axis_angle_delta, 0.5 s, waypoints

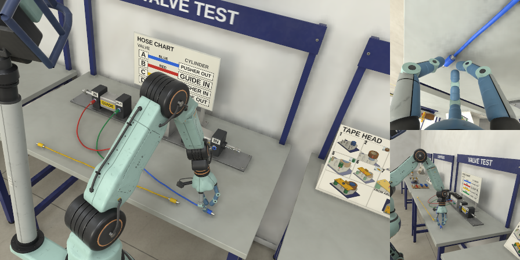R 405 -165 34, 0 -30 -96, 100 6 -2, 19, tips 0 -30 147, 9 6 147, -10 6 147. Base. Camera -432 -418 1032, 74 31 -60, 46 -88 11

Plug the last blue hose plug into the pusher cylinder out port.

position: -0.2 0.0 -1.8; rotation: -0.77 -0.38 0.52 0.1; gripper: 2.0; thumb: 0.0 0.0 0.0; index: -0.1 -0.1 -0.1; middle: 0.0 0.0 0.0
base: 0.0 0.0 0.0
